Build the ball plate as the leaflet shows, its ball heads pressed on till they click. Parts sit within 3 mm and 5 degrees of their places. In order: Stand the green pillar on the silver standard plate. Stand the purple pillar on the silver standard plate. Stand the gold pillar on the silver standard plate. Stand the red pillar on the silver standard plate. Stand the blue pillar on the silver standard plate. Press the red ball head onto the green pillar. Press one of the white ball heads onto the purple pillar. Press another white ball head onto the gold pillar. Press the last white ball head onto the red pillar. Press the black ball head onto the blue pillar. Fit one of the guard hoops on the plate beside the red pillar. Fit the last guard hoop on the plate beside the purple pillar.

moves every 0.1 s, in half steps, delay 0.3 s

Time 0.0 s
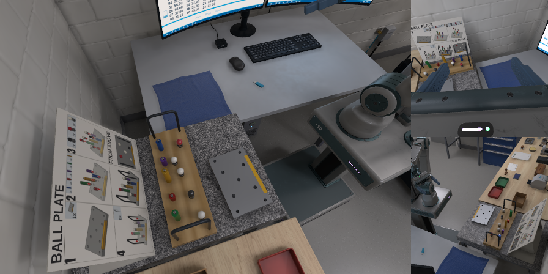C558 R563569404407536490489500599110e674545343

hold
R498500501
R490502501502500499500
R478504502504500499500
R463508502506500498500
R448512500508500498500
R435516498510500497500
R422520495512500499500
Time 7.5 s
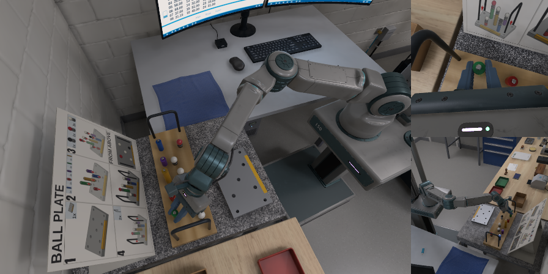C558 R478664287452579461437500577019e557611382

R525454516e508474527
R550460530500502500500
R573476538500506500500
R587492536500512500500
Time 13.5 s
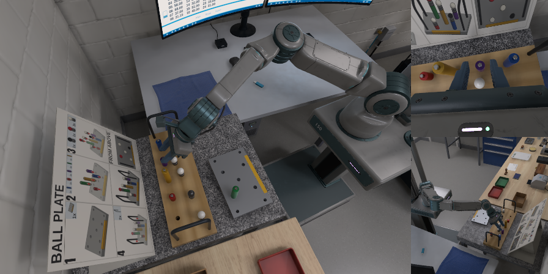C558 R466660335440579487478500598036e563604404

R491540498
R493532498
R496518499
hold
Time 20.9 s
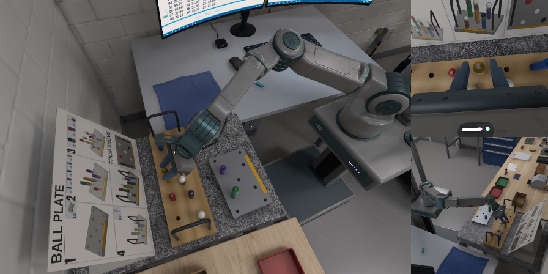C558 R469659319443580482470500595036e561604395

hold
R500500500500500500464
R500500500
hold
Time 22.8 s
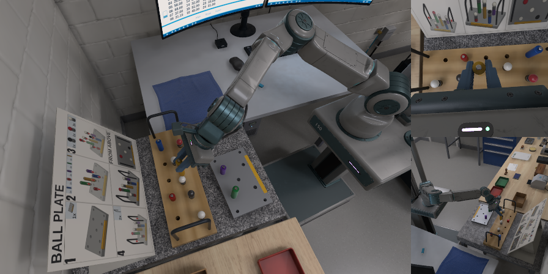C558 R487645319444580479466500594019e568590404

R608518501499492498500
R606518499499492498500e527476528
R587514498e518484520
R564510499499496498500
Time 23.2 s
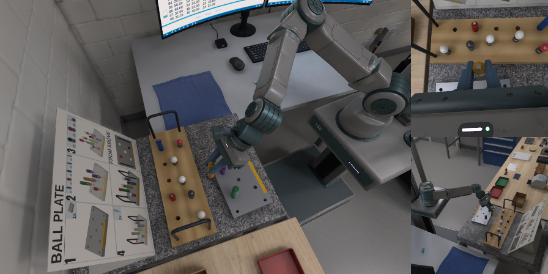C558 R510649318445580477461500592019e575584412

R535506498
hold
hold
hold
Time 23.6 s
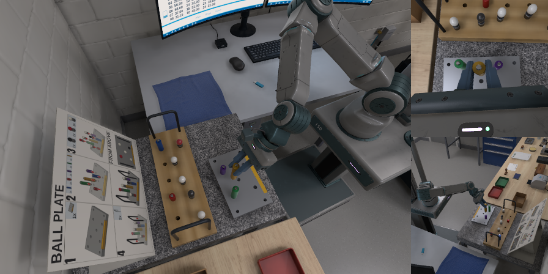C558 R525651318446580475458500591019e578581415

R512512505
R521524509
R519526509
R514522506
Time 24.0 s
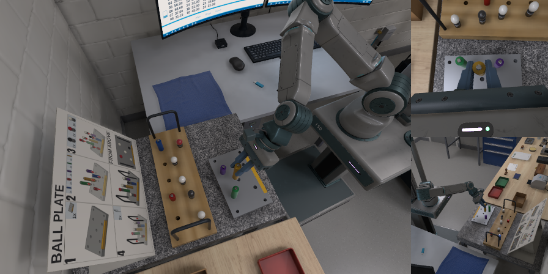C558 R525652318447581475458501591019e579581415

R507516502
R502514501
R500514500
R500518500
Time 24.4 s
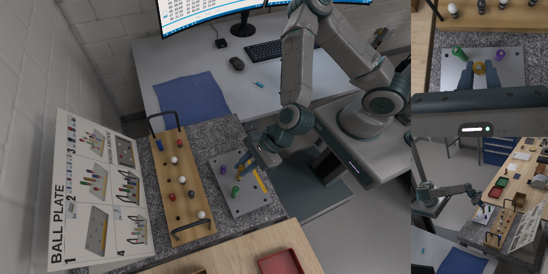C558 R528657320446581475458501591019e578582416

R502518499
R500518500
R500512500e494512500
Re496508501
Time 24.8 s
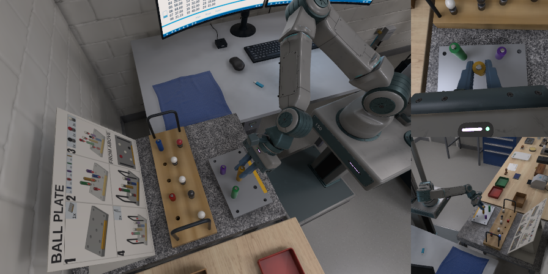C558 R529661320446581475458501591019e577584416

hold
hold
R500504500500500500513
hold
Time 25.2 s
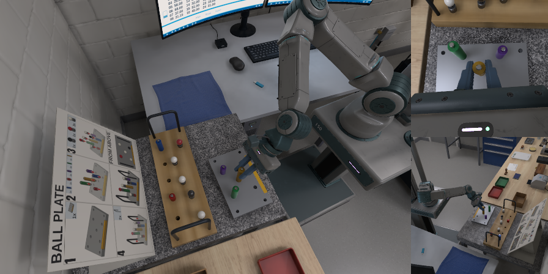C558 R529661320446580475458500591019e576585416

hold
hold
R498496501500500500504
R484482496
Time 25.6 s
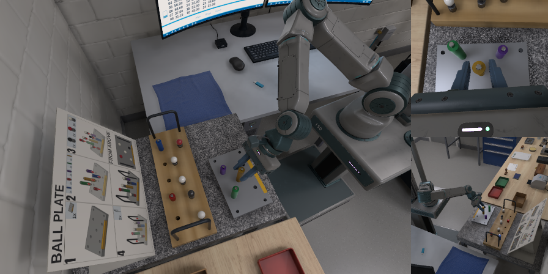C558 R529662320446580475458500591032e576585416

R466468491
R436476481500502500500e485506477
R411494473e467526464
R398506471501502498500e461536457
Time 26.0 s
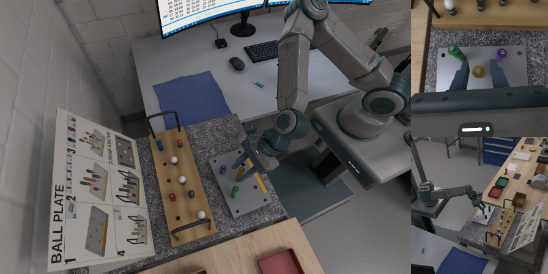C558 R525659319446580475458500591036e577584415

R396506471501504498500e462538453
R396504471500504500500e463540448
R396504471e464540446
R398508471500502500500e465546441
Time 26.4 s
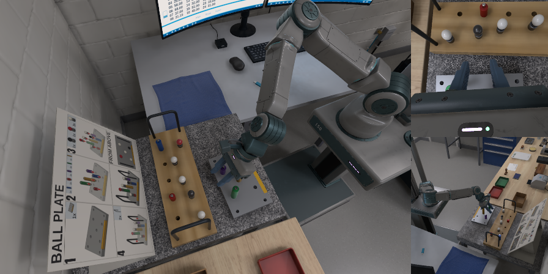C558 R505658313447581476460500592036e569591406

R404514471500504500500
R424518474
R447518482
R473512491
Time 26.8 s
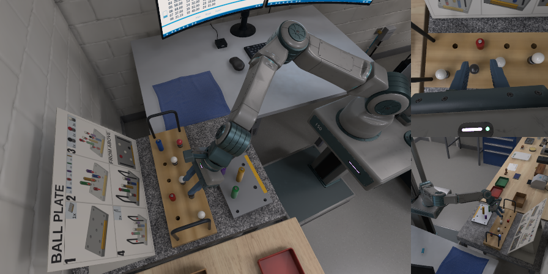C558 R483660307447582478462500592036e562600393

hold
hold
hold
hold
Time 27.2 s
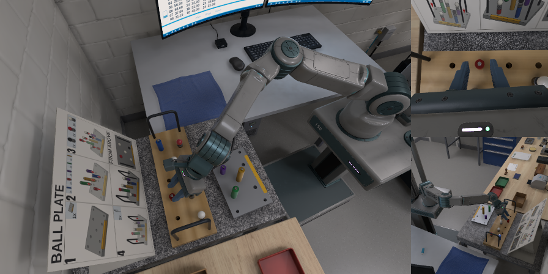C558 R476663304447582478462500593036e559604388

hold
R493520498
R488540493
R486548494
R490540494
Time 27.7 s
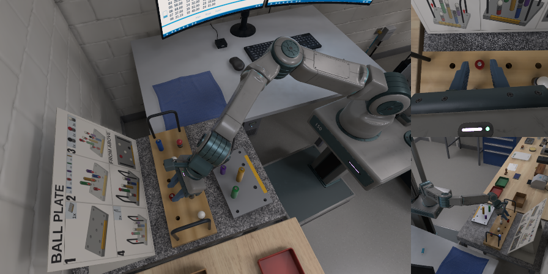C558 R476663305446581478462500593036e559605387

R493522498
hold
R500500500
R502498499500500500464
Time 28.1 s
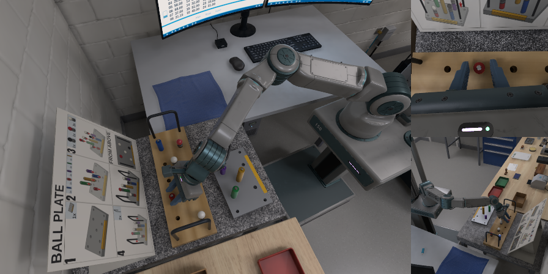C558 R474672303446581478462500593036e558610385

hold
R500500500
hold
hold
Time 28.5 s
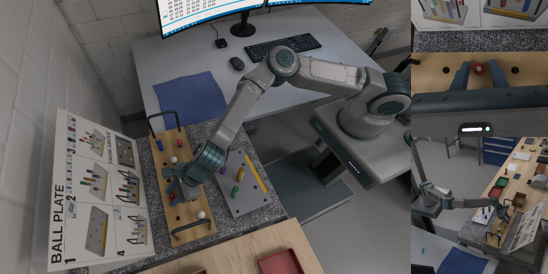C558 R473672303446581478462500593019e558610385

hold
R500490500
R500478500
R500462500
R502452501e506482507
R516438506e511470516
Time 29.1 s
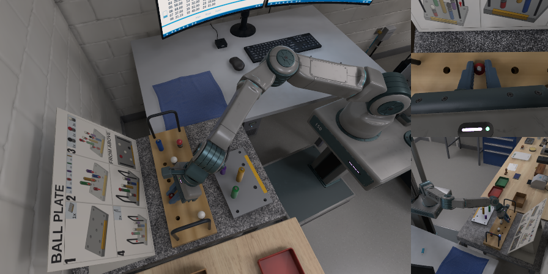C558 R473670303446581478462500593018e558609385

R536428511e518454528
R561426512500498500500
R579436515500496500500
R595458513500494500500
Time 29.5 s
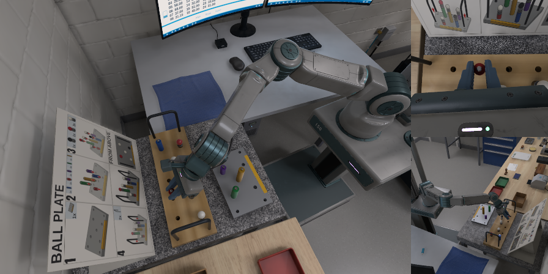C558 R477658304446581478462500593018e560602388

R605476512500492500500e534454553
R609486511501492498500e533460549
R609490511501492498500e533462545
R611492510499492498500e536462540
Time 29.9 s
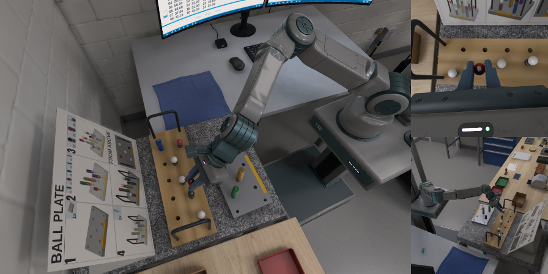C558 R496648307446581476459500591018e567590399

R611494510499492498500e537464535
R608502509499490498500e534468532
R604516508500490500500e526478526
R583546506e508498514
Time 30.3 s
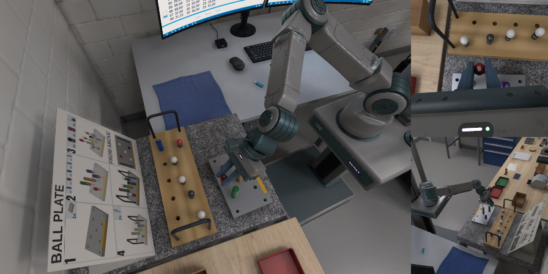C558 R519646309448581473454500589018e575581407

R557574505e488518501
R528578503e477528494
R511562501e477528494
R502534499
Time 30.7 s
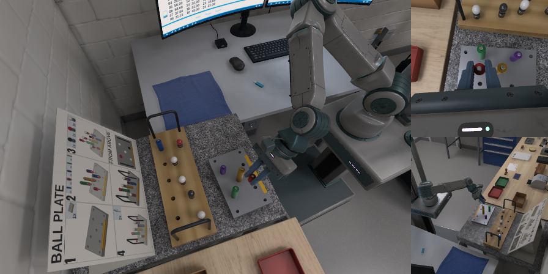C558 R537655310449581471450500587018e577580411

hold
hold
hold
hold
